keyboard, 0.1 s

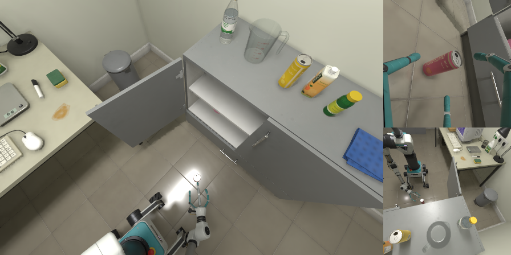R 40 1313 11, -8 46 88, 84 -44 31, 130, tips 0 -72 199, 62 36 199, -62 36 199. Camera 1461, 0 93 36, 100 1 0

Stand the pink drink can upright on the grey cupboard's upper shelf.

> f3 w12 i2 x2 thumb 0 1 0 index -2 -1 0 middle 2 -1 0
